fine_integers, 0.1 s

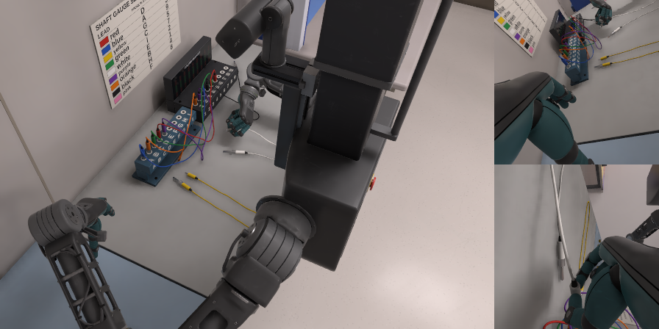R 413 -310 49, 52 57 -63, -72 69 3, 2, tips 18 33 107, 20 56 109, 7 45 62, -10 43 56. L 445 287 226, 0 0 -100, -34 94 0, 96, tips 15 12 123, 21 -106 124, 4 -106 125, -13 -107 122. Base. Camera -86 666 1148, 26 -60 -76, -90 -43 3
41304,-31015,4911,-8812,21222,4622,238,1783,3290,10711,1972,5573,10882,665,4484,6247,-1032,4304,5568,44453,28669,22579,-5500,30925,35,9600,1505,1197,12309,2109,-10565,12424,397,-10618,12530,-1254,-10691,12154,0,0,0

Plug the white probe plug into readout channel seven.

41741,-31894,6957,-7337,22360,5046,0,1768,3699,10400,2068,4681,10370,665,4460,6304,-1028,4264,5610,44424,28682,22546,-5501,30927,39,9600,1503,1197,12309,2112,-10565,12424,397,-10618,12530,-1256,-10691,12154,-14,1,-1
